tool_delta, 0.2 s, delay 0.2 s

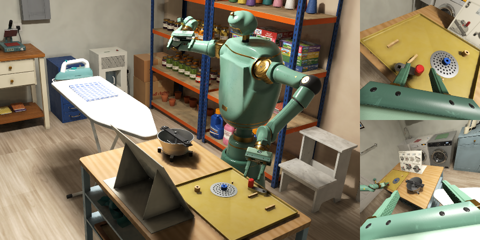R 16 514 2202, -28 46 -84, -93 7 35, 110. L 349 903 1540, -34 64 -69, -90 0 45, 49. Base. Camera 967, 2 39 92, 100 -4 0

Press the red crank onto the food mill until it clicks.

R500500500 L486499525500500500497 B500500500
